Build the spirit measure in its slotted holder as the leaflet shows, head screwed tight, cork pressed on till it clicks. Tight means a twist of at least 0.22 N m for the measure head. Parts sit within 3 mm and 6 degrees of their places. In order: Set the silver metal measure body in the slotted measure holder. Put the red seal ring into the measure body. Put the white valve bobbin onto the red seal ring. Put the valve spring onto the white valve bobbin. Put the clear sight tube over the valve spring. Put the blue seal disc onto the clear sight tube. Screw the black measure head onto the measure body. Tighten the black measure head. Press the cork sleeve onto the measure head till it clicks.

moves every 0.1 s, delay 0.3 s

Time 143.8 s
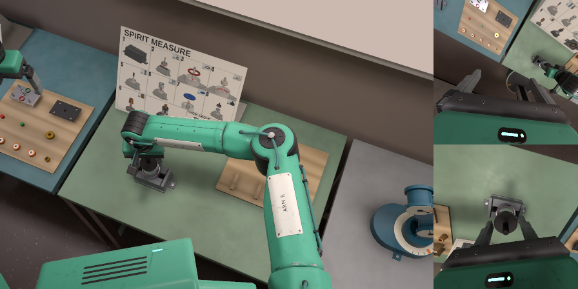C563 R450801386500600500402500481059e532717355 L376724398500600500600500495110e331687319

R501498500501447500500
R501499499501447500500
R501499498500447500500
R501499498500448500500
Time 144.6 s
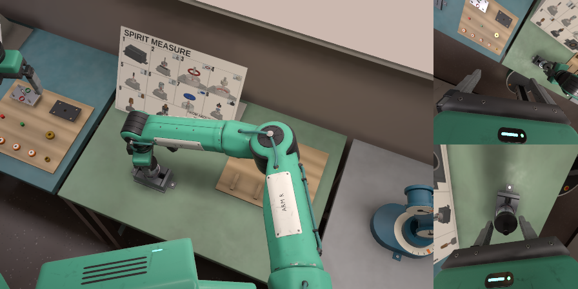C563 R450801386500600500526500403059e532715355 L376723398500600500600500495110e331687319

R501499499501448500500
R501499499501448501500
R501499498500447501500
R501499499500447500500
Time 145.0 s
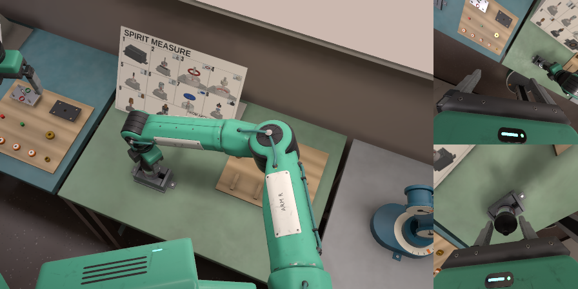C563 R450801386500600500580500441059e532715355 L376724398500600500600500495110e331687319

R501499499500447500500
R501499499500447500500
R501499499501448500500
R501499498501448500500
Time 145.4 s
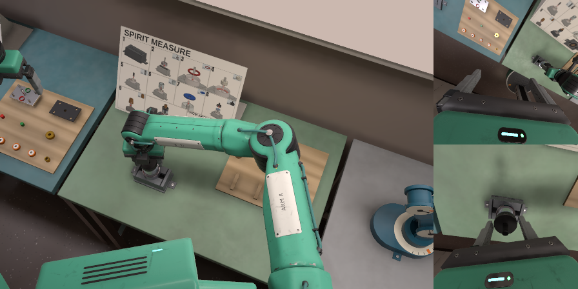C563 R450801386500600500599500514059e532714355 L376724398500600500600500495110e331687319

R501499498500451500500
R501499499500468500500
hold
hold
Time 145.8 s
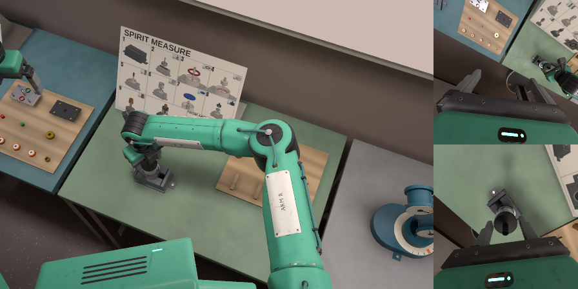C563 R450801386500600500563500578059e531714356 L376724398500600500600500495110e331687319

hold
R501498499500516500483
R501498498500533500500
R501499498500546500500
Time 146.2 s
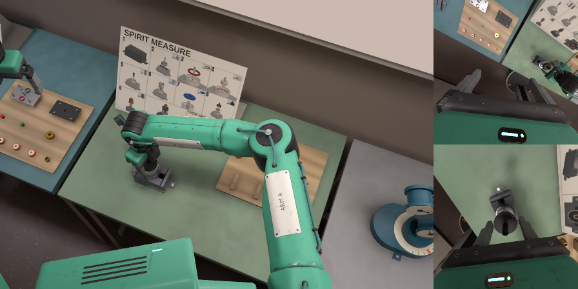C563 R449801386500600500554500584059e531714355 L376724398500600500600500495110e331687319

R501499499500552500500
R501499499500554500500
R501499499500555500500
R501499499500555500490e497500500
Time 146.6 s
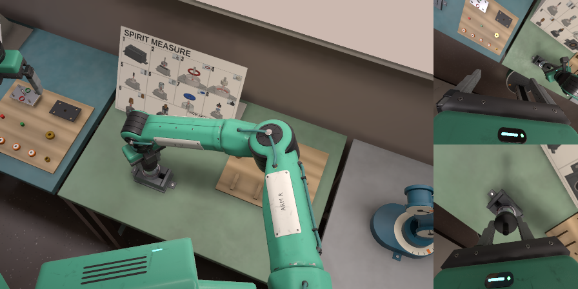C563 R449801386500600500592500538049e531715355 L376724398500600500600500495110e331687319

R501499499500555501500
R501499499500555501500
R501499499500553500500
R501499499500543500500
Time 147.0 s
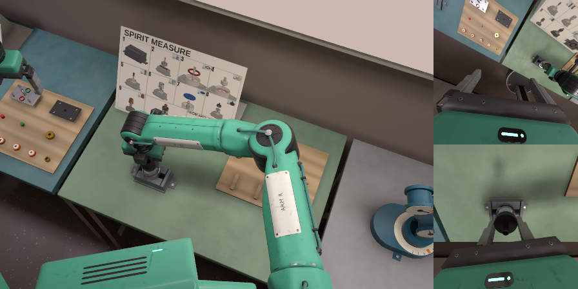C563 R450801386500600500587500451048e532714355 L376724398500600500600500495110e331687319

R501499499500533500500
R501499499500529500500
R501499499500528500500
R501499499500527500500
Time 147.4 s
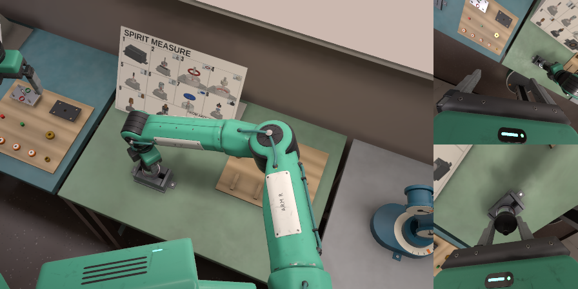C563 R450801386500600500549500413048e532715355 L376724398500600500600500495110e331687319

R501499499500527500500
R501499499500527500500
R501499499501527500500
R501499499501527500500
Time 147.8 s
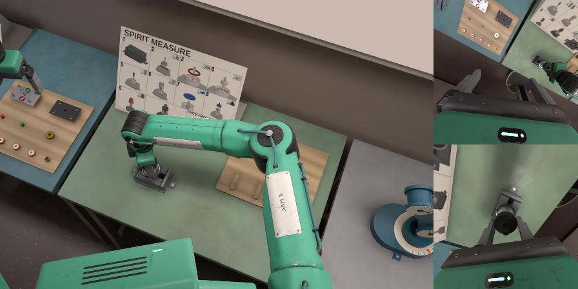C563 R450801386500600499511499401048e532716355 L376724398500600500600500495110e331687319

R501499499500527500500
R501499499500527500500
R501499499500527500500
R501499499500527500500
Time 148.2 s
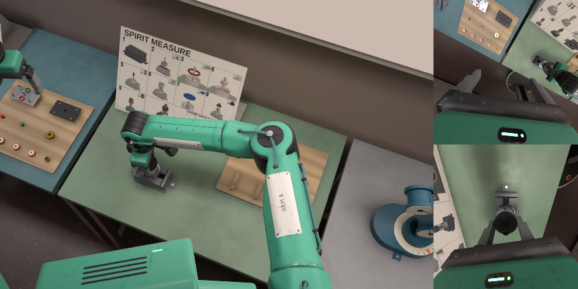C563 R449801386500600500472500404048e532716355 L376724398500600500600500495110e331687319

R501499499500527500500
R501499499501528500500
R501499499501528500500
R501499499500527500500
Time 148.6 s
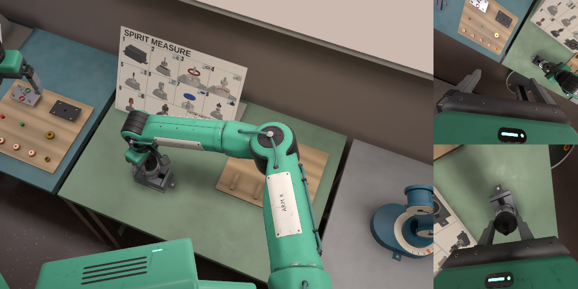C563 R449801386500600499437500423048e532717355 L376724398500600500600500495110e331687319

R501499499500527500500
R501499499500527500500
R501499499500527500500
R501499499500527500500
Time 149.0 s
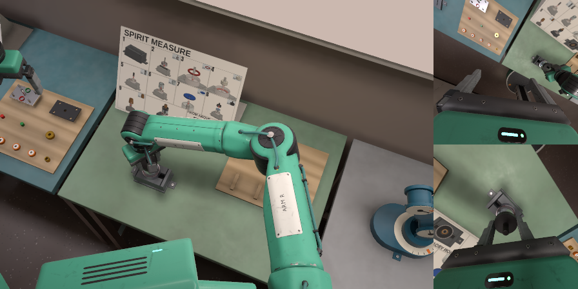C563 R449801386500600500411500454048e532717355 L376724398500600500600500495110e331687319

R501499499500529500500
R501499499500539500500e497499500
R501499499500547500500
R501499499500498500500
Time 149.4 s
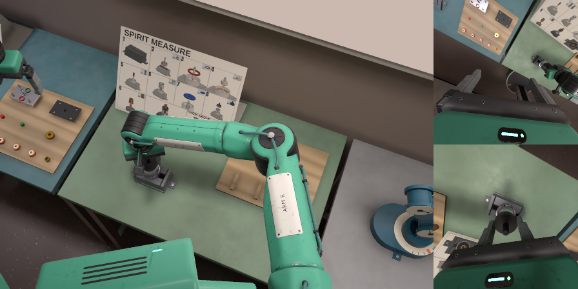C563 R449801386500600500400500499048e532718355 L376724398500600500600500495110e331687319

hold
hold
hold
hold
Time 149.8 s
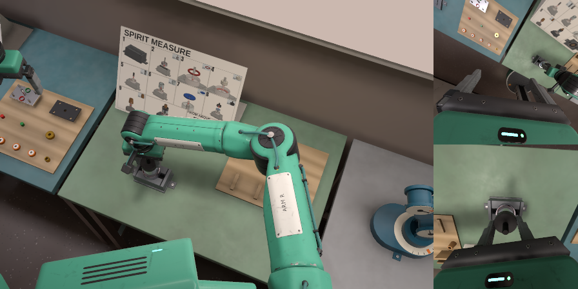C563 R450801386500600500400500508048e532717355 L376724398500600500600500495110e331687319

R501499498500498500516
hold
hold
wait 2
R501499499501486501500
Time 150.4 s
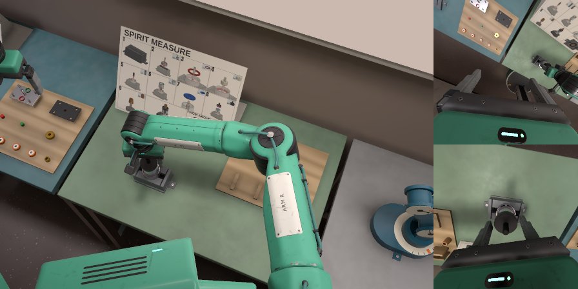C563 R449801386500600499400500506064e532717355 L376724398500600500600500495110e331687319

R501499499501469501500
R501499499500458500500
R501499499500455500500
R501499499500455500500
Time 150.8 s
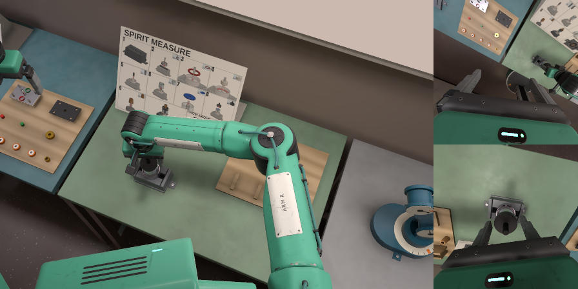C563 R449801386500600500400500492064e532717355 L376724398500600500600500495110e331687319

R501499499500455500500
R501499499500455501500
R501498498501456501500
R501493498501464500500
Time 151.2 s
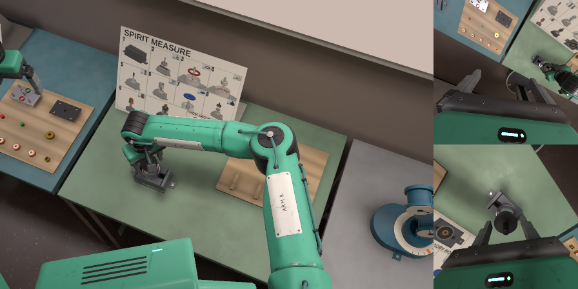C563 R449801386500600500425500433064e532716355 L376724398500600500600500495110e331687319

R501484499500475500500
R502474499500482500500
R503466499500483500500
R513471502500483500500
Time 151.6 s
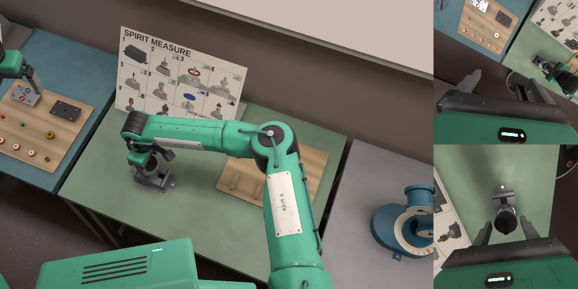C563 R449799386500600500473500404064e532714356 L376724398500600500600500495110e331687319

R527484506500482500500
R537498509500482501500
R539507510500482501500
R538511509500482500500
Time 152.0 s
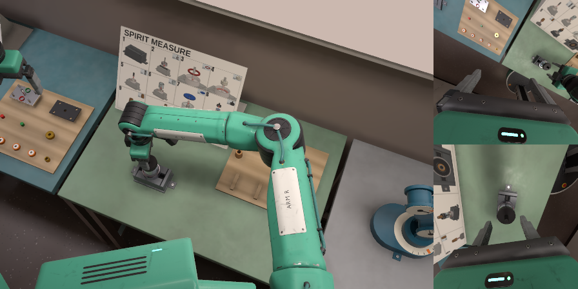C563 R455787387500600500502500400064e539708356 L376724398500600500600500495110e331687319

R538512509500482499500
R538512509500482500500
R538513509500482500500
R538512509500482500500
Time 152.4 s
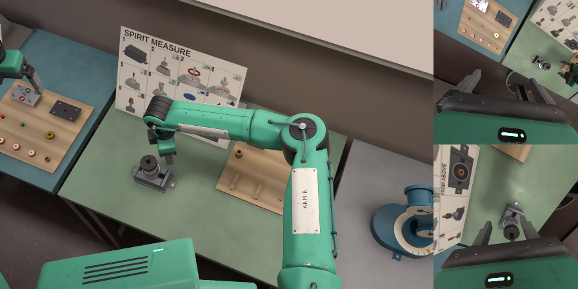C563 R469791392500600500526500403064e551709355 L377724398500600500600500495110e331687319

R539512510500482500500
R539511510501482500500
R539511510501482500500
R538511509500482500500
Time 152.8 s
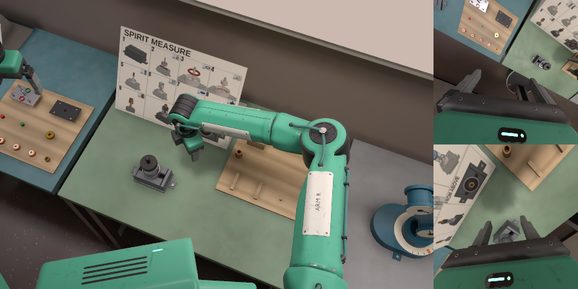C563 R486797397500600500553500415064e562711353 L376724398500600500600500495110e331687318

R538511509500483500500
R538512509500482500500
R538513509500482500500
R534514508500482500500
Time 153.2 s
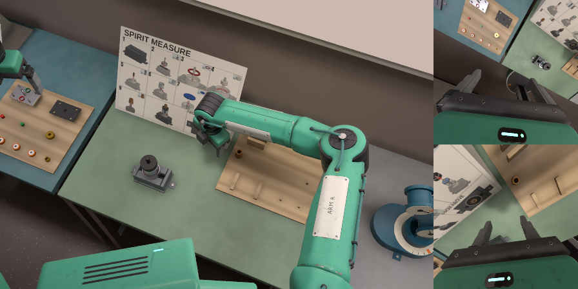C563 R500801401500600500571500430064e572713350 L376724398500600500600500495110e330687318

R527516506501482500500
R517515504501485500500
R508513501500489500500
R503507500500494500500
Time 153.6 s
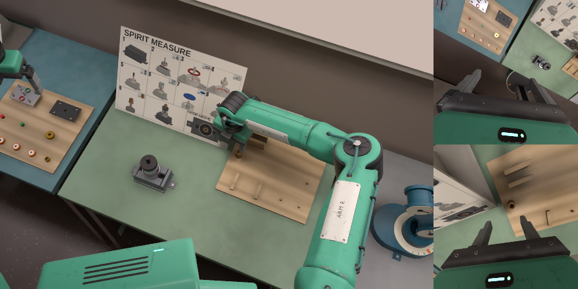C563 R515807405500600500587500451064e578716347 L376724398500600500600500495110e330687318

hold
R501499499
hold
R501500498500500500475
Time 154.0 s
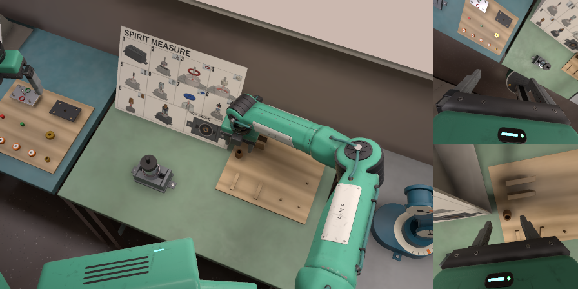C563 R518812406500600500593500464064e578718346 L376724398500600500600500495110e330687318

R501506497
R502514495e495506501
R503519495500501500500
R502519498
R501516498
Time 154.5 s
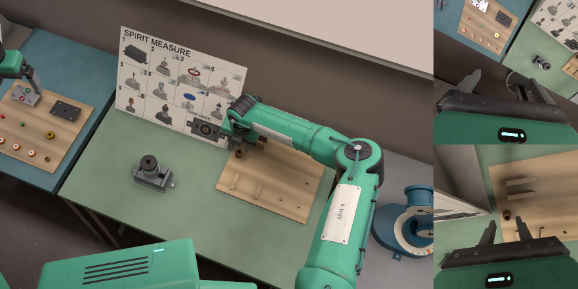C563 R518815405500600500593500464039e577719346 L376724398500600500600500495110e330687318

R501511498
R501505499
hold
hold
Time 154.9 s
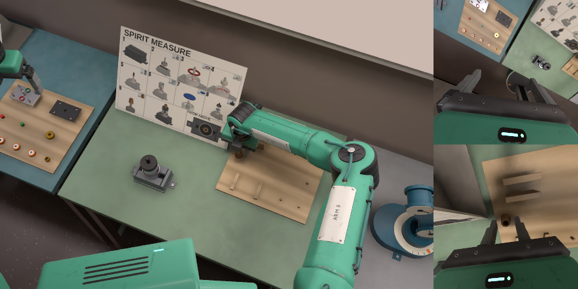C563 R519822405500600500593500463039e576723346 L376724398500600500600500495110e330687318

R501499499501500500461
hold
hold
hold
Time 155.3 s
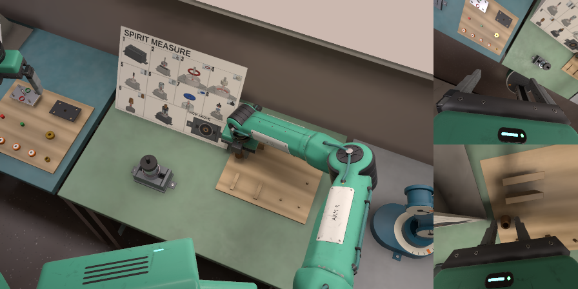C563 R519823405500600500593500463035e576723346 L376724398500600500600500495110e330687318

hold
R501492499
R501483498
R499471498
R496461498
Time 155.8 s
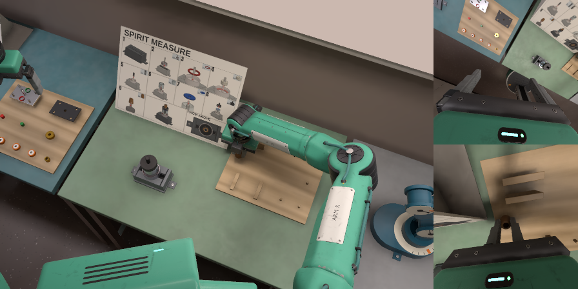C563 R519822405500600500593500463021e576723346 L376724398500600500600500495110e330687318

R490454496
R482452494
R472457491
R464463489
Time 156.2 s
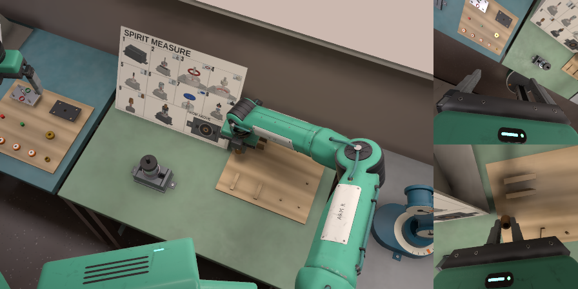C563 R517810405500600501593500463022e579714346 L376724398500600500600500495110e330687318

R459470488
R454476487e472489512
R452483486e467492513
R451487485
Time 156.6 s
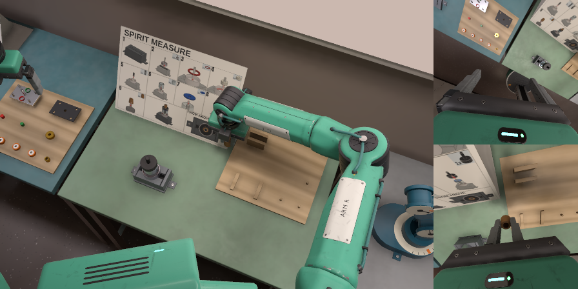C563 R504793401500600501593500463021e574707350 L376724398500600500600500495110e330687318

R450491485
R449492485
R449496484
R449498485
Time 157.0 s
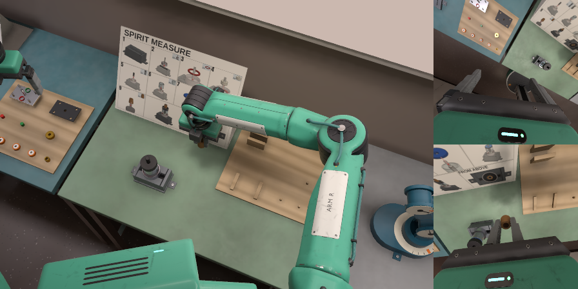C563 R484786395500600501593500463021e560704354 L376724398500600500600500495110e331687319

R453500486
R460501488
R470501491500501501500
R480501493
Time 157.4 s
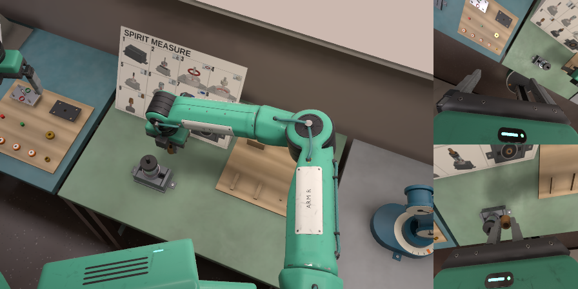C563 R462785389500600500593500463021e543705357 L376724398500600500600500495110e331687319

R490500495
hold
hold
hold
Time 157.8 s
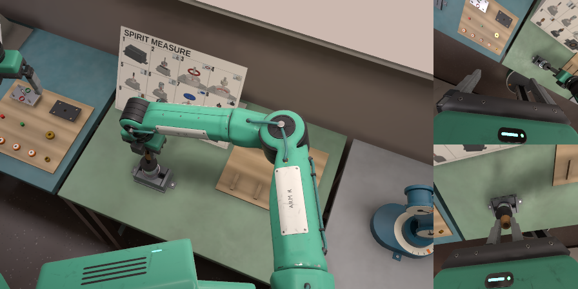C563 R450786386500600500592500462021e535707357 L376724398500600500600500495110e331687319

R501502499
R501504499
R501507499
R501508499
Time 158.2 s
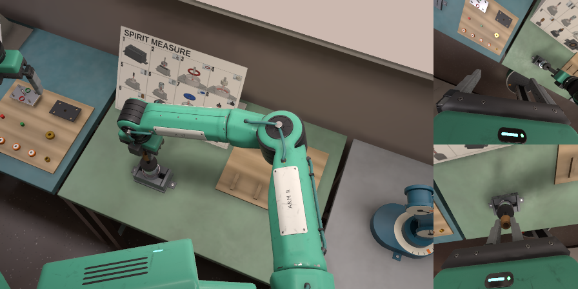C563 R450786386500600500592500462021e535707357 L376724398500600500600500495110e331687319

R501513499
R501515499
R501513499
R501509499
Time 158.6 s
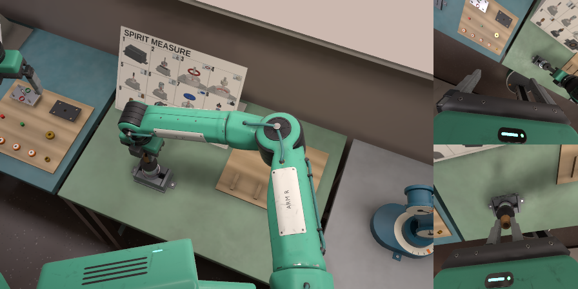C563 R450790386500600500593500462021e534709356 L376724398500600500600500495110e331687319

R501507499
R501506499
R501510499
R501513499
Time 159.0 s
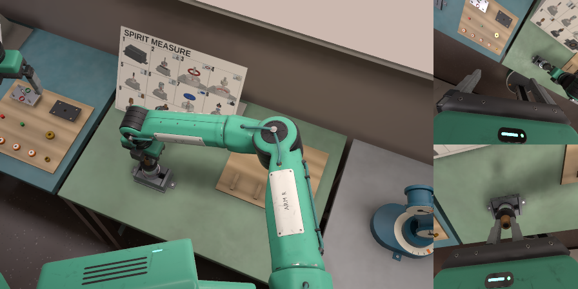C563 R449794386500600500593500462021e533712356 L376723398500600500600500495110e331687319

hold
hold
R502507499
R502502499
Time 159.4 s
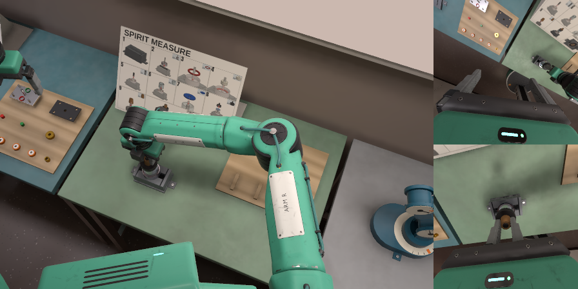C563 R449795386500600501593501462022e533712356 L376723397500600500600500495110e331687319

R502501499
hold
hold
hold
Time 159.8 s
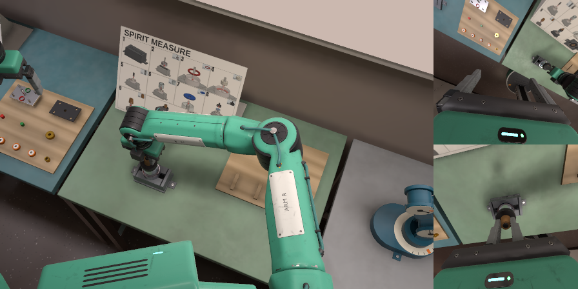C563 R449795386500600500593500462022e533712356 L376724398500600500600500495110e331688319

R501499499
hold
hold
hold
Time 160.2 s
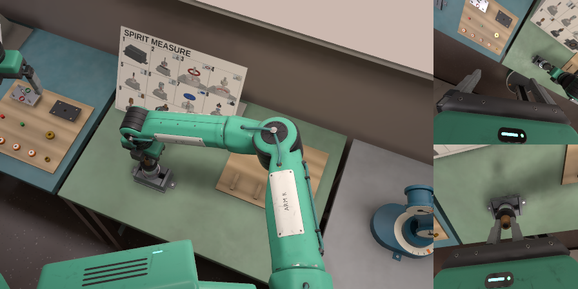C563 R449795386500600500593501462022e533712356 L376724398500600500600500495110e331687319

R501499498500500500538
hold
hold
R501499499
hold
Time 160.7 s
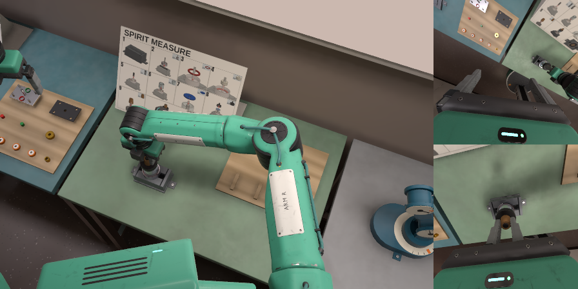C563 R449795386500600500593500462047e533712356 L376724398500600500600500495110e331687319

R501493499
R502484499
R500473496
R498466491
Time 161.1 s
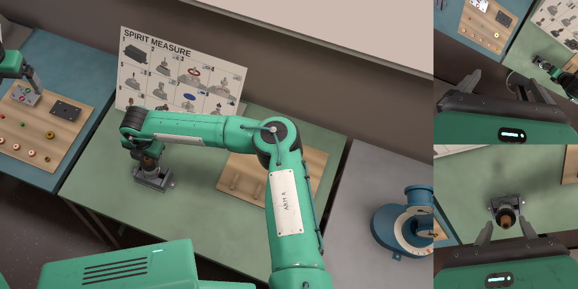C563 R449793386500600500593500462060e533712356 L376724398500600500600500495110e331687319

R494465483500500499500
R491469476
R489475472
R490481472
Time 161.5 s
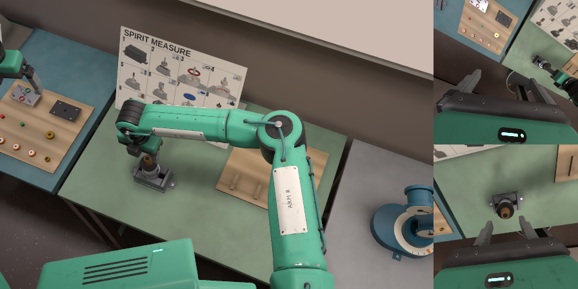C563 R448781383500600500592500462060e535704357 L376724398500600500600500495110e331687319

R492487477
R495491483
R498495490
hold
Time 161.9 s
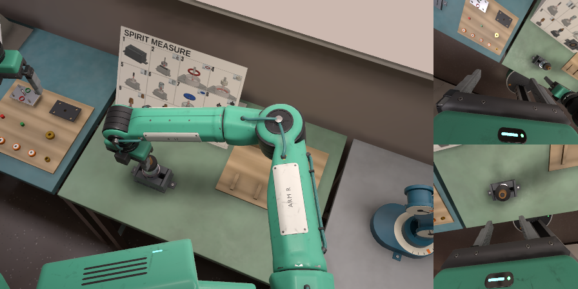C563 R444773372500600500592500462060e533699357 L376724398500600500600500495110e331687319

hold
hold
hold
hold
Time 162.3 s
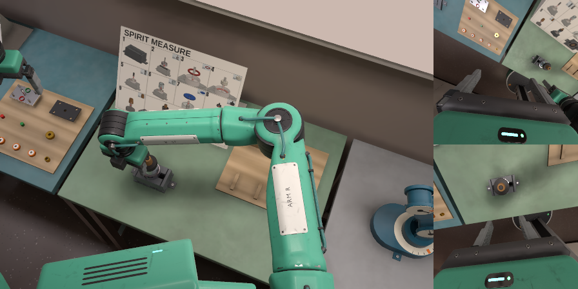C563 R443772370500600500592500462060e533699357 L376724398500600500600500495110e331687319

hold
hold
hold
hold
